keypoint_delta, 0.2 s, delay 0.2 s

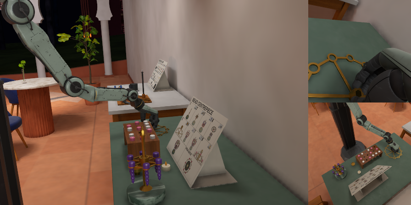R -55 571 1723, 2 100 1, 82 -3 57, 13, tips 20 42 147, 30 74 149, 8 74 149, -13 51 68. Camera 594, -1 23 97, 100 5 0

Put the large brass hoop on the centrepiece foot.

R500487500511499508490499493t501510497i499495499m499493497r500501499
